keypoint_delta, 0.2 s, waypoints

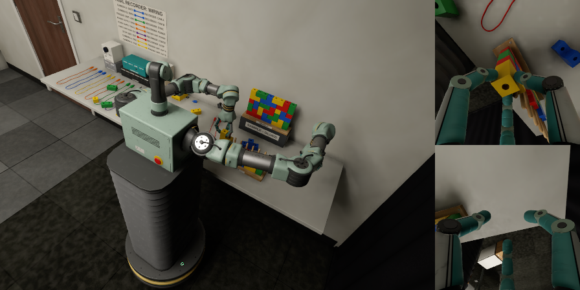R 528 879 809, 0 100 0, 22 0 -97, 60, tips 0 -38 147, 33 19 147, -33 19 147. L 129 875 1034, 0 100 -2, 53 2 85, 33, tips 0 20 146, 22 -13 146, -23 -14 146. Base. Camera 1069, 7 69 72, 100 -10 0

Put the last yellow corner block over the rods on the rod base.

R500500500501500496499500505t500500500i500500500m500500500 L500495500503501504498501496t500502500i501500500m498499500 B500500500
